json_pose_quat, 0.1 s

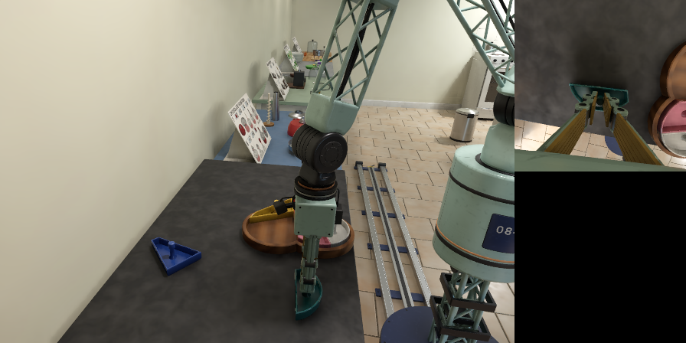R 434 -553 53, 0 0 -100, -100 -10 0, 16. Base. Camera 1123 -543 646, -89 -18 -42, -20 98 1
{"arm": {"position": [0.434, -0.553, 0.053], "rotation": [0.002, -0.741, 0.672, 0.000], "gripper": 0.016}, "base": [0.000, 0.000, 0.000]}

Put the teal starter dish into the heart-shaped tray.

{"arm": {"position": [0.433, -0.553, 0.060], "gripper": 0.000}}
